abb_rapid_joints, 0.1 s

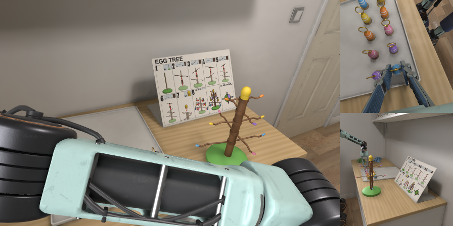R joints -74 70 -53 77 34 70 115, 451 305 830, -2 -40 -91, -100 5 0, 28. Torso joints 357. Base. Camera -60 279 1424, 72 -41 -57, -45 -89 7
MoveAbsJ [-73.8,70.1,-53.1,76.6,33.9,70.3,115.0], vmax, fine, tool0;
g_MoveTo 27.6;
Set_torso [356.5];
Set_base [0.0,0.0,0.0];

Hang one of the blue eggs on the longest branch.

MoveAbsJ [-75.0,66.1,-55.7,82.5,32.7,69.9,111.5], vmax, fine, tool0;
g_MoveTo 16.8;
Set_torso [355.7];
Set_base [-0.1,0.0,0.0];
